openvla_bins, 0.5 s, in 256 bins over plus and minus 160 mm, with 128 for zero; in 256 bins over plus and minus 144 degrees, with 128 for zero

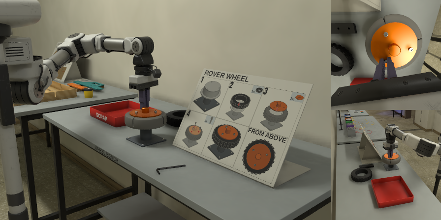R -78 -15 1305, 2 97 25, -63 21 -75, 8. Base. Camera 438, 0 -97 -25

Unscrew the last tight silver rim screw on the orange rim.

128 128 128 127 73 114 1 128 128 128
